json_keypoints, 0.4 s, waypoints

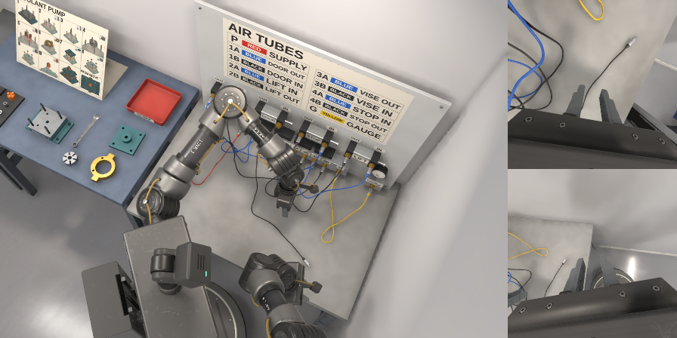R 408 -118 279, 43 -21 -88, -43 -90 0, 28. L 486 192 121, -3 -25 -97, -63 -75 21, 28. Base. Camera 110 -330 1692, 18 40 -90, 94 -32 5
{"right": {"points": [356.3, -93.6, 384.9, 418.1, -96.9, 279.4, 397.3, -140.0, 279.4]}, "left": {"points": [489.6, 221.0, 237.6, 470.8, 173.6, 126.3, 501.5, 209.6, 116.3]}, "base": [0.0, 0.0, 0.000]}

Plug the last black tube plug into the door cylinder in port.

{"right": {"points": [356.2, -93.3, 385.1, 418.0, -96.6, 279.5, 397.2, -139.8, 279.5]}, "left": {"points": [489.0, 123.8, 183.7, 474.4, 74.7, 72.5, 518.9, 93.3, 69.0]}, "base": [0.1, 0.0, 0.001]}
